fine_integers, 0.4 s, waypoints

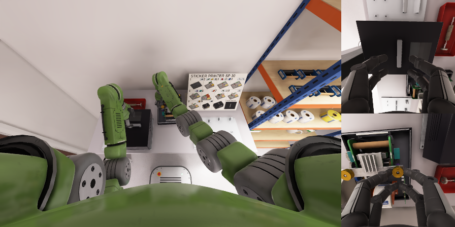R 588 61 113, 0 1 -100, -2 100 1, 20, tips 18 -18 146, 18 18 146, -18 7 146, -18 -5 146. L 409 253 202, 0 0 -100, 100 0 0, 46, tips 18 31 147, 18 -31 147, -18 -31 146, -18 31 147. Base. Head 0 60. Camera 101 2 827, 50 0 -87, 0 -100 0
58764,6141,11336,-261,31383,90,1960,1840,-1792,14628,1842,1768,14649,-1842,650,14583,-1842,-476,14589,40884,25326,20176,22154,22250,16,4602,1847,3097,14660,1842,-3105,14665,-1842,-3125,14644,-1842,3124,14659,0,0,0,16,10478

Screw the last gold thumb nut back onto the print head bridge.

58720,5632,11334,4637,31043,39,503,1849,-1069,14373,1842,624,14160,-1842,-379,14083,-1842,667,14037,40868,25316,20185,22158,22254,31,4635,1848,3029,14650,1842,-3060,14602,-1842,-3159,14636,-1842,3156,14651,-40,-2,0,11,10476
